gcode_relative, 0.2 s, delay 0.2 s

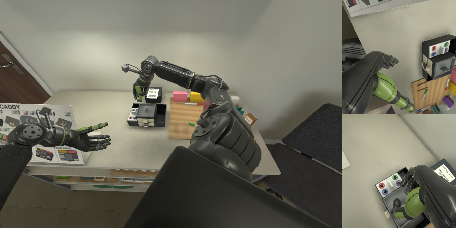R 493 -403 173, -11 46 -88, 86 -40 -32, 18, tips 17 24 107, 17 70 107, 6 43 74, -10 41 66, -21 39 60. L 464 -178 178, -46 -85 -24, -28 -12 95, 96, tips 15 12 123, 21 -106 124, 4 -106 125, -13 -107 122, -28 -104 102. Base. Head -58 47. Camera 66 -71 620, 36 -58 -73, -85 -53 0

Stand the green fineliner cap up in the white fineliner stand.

T1 G91 G1 X-14.8 Y-5.7 Z-2.7 A9.6 B-5.8 C6.8 S15.0
T1 M100 (thumb) 0.0 3.4 0.1
T1 M100 (index) 0.2 0.7 -1.1
